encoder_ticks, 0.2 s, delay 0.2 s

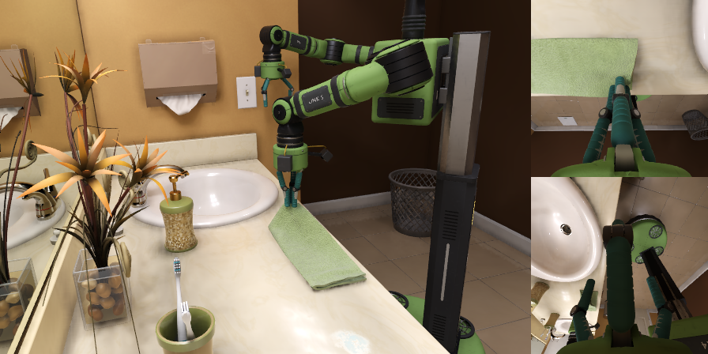R joints 96 3 -78 71 -89 103 -111, 496 42 1054, 0 0 -100, 0 -100 0, 102. L joints 73 116 -94 129 83 -70 87, 228 460 885, 0 0 -100, 95 -31 0, 7. Torso joints 725. Camera -198 1319 1272, 48 -82 -32, -87 -49 -4
3135,2078,1161,2851,1037,3225,780,102,2878,3363,975,3520,2990,1249,3036,7,725

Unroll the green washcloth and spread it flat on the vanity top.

3134,2076,1160,2845,1036,3224,777,102,2886,3296,1013,3400,3035,1216,2977,8,725
